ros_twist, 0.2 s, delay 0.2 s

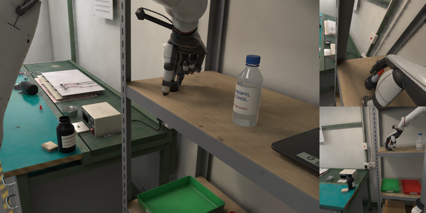R 205 701 360, -16 4 -99, 8 100 3, 82, tips 21 11 176, 34 114 178, 9 115 178, -14 56 93, -30 55 84. Camera 368 -183 625, -20 91 -36, 97 23 3

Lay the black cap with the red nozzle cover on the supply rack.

twist: {linear: {x: 0.024, y: -0.011, z: 0.140}, angular: {x: 0.18, y: 0.18, z: 0.00}}
gripper: {position: 0.075}
thumb: {thumb_x: 0.000, thumb_y: 0.008, thumb_z: -0.001}
index: {index_x: 0.000, index_y: 0.000, index_z: 0.000}
middle: {middle_x: 0.000, middle_y: 0.000, middle_z: 0.000}
ring: {ring_x: 0.000, ring_y: 0.000, ring_z: 0.000}
little: {little_x: 0.000, little_y: 0.000, little_z: 0.000}
